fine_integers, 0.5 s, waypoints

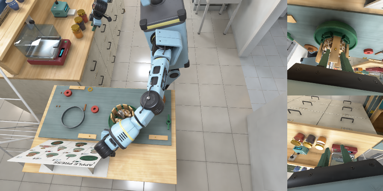R 510 -99 242, 53 -12 -84, -19 95 -26, 34. L 289 637 128, -14 -65 -75, 98 -22 0, 34. Base. Camera 102 893 1051, 4 -45 -89, -100 0 -4
50982,-9932,24228,-3510,25625,-2708,3371,28884,63702,12849,20102,16155,-7678,3384,0,0,0

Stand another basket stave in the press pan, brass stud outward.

50982,-9937,24220,-3510,25626,-2706,3371,26651,65121,15031,18263,21779,-6809,3384,8,-3,2
